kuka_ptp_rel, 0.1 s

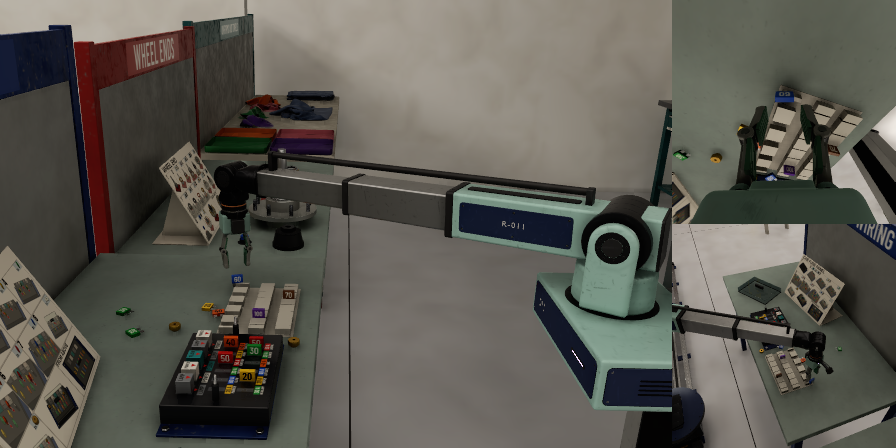R joints 32 88 226 229 0 -88 37, 821 -486 933, -1 0 -100, -93 -36 1, 43. Torso joints 710. Base. Camera 556 1092 1578, 0 -95 -32, -100 -1 2

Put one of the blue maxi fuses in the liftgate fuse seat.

PTP_REL {A1 0.02, A2 -0.05, A3 0.1, A4 0.1, A5 0.00, A6 0.04, A7 -0.02}
